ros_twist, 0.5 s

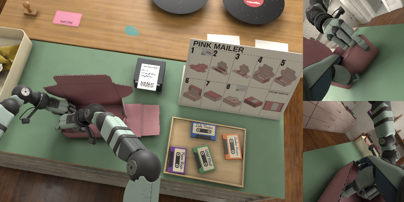R 539 49 52, 3 16 -99, 1 99 16, 61, tips 13 -11 103, 13 89 104, 5 37 62, -8 34 56. L 606 72 17, -3 -20 -98, 9 98 -20, 5, tips 12 -32 104, 18 -50 105, 3 -49 104, -11 -49 101. Base. Camera 224 -263 1100, 38 0 -92, 1 -100 1

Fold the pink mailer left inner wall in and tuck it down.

right_twist: {linear: {x: 0.000, y: 0.000, z: -0.007}, angular: {x: 0.00, y: 0.00, z: 0.00}}
right_gripper: {position: 0.060}
right_thumb: {thumb_x: 0.000, thumb_y: 0.000, thumb_z: 0.000}
right_index: {index_x: 0.000, index_y: 0.000, index_z: 0.000}
right_middle: {middle_x: 0.000, middle_y: 0.000, middle_z: 0.000}
right_ring: {ring_x: 0.000, ring_y: 0.000, ring_z: 0.000}
left_twist: {linear: {x: 0.000, y: 0.000, z: -0.005}, angular: {x: 0.00, y: 0.00, z: 0.00}}
left_gripper: {position: 0.000}
left_thumb: {thumb_x: 0.000, thumb_y: 0.000, thumb_z: 0.000}
left_index: {index_x: 0.000, index_y: 0.000, index_z: 0.000}
left_middle: {middle_x: 0.000, middle_y: 0.000, middle_z: 0.000}
left_ring: {ring_x: 0.000, ring_y: 0.000, ring_z: 0.000}
cmd_vel: {linear: {x: 0.000, y: 0.000}, angular: {z: 0.000}}
